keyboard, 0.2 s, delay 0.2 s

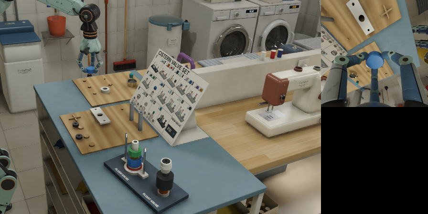R -269 699 1596, 0 100 0, -84 0 54, 37, tips 0 -25 146, 23 13 146, -24 14 146. Base. Camera 902, 3 48 88, 100 -6 0

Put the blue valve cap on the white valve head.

> x15 B 3 -32 0.0
